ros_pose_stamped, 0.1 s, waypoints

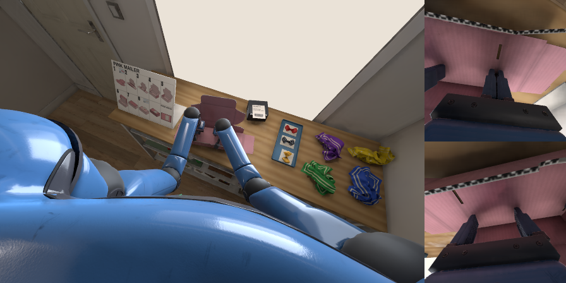R 562 65 19, 35 1 -94, -2 100 0, 80. L 551 219 17, 19 1 -98, -3 100 0, 7. Camera 88 15 824, 46 11 -88, 24 -97 0
right_pose: {position: {x: 0.5619, y: 0.0646, z: 0.0188}, orientation: {x: -0.012, y: 0.984, z: 0.002, w: 0.177}}
right_gripper: {position: 0.0802}
left_pose: {position: {x: 0.5505, y: 0.2188, z: 0.0173}, orientation: {x: -0.014, y: 0.995, z: 0.001, w: 0.096}}
left_gripper: {position: 0.0067}

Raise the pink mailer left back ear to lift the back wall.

right_pose: {position: {x: 0.5625, y: 0.0632, z: 0.0218}, orientation: {x: -0.008, y: 0.984, z: 0.002, w: 0.177}}
right_gripper: {position: 0.0692}
left_pose: {position: {x: 0.5488, y: 0.2185, z: 0.0081}, orientation: {x: -0.015, y: 0.996, z: -0.001, w: 0.093}}
left_gripper: {position: 0.0066}
